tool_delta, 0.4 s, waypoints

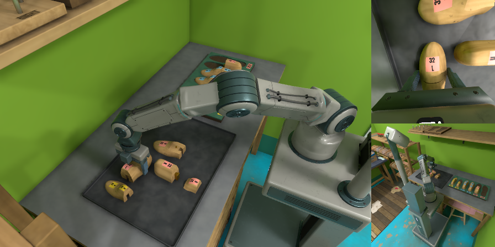R -183 773 550, 0 100 0, 87 0 -49, 69. Base. Camera 802, 0 71 71, 100 0 0

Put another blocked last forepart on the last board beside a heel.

R567496457500499483496 B500500500
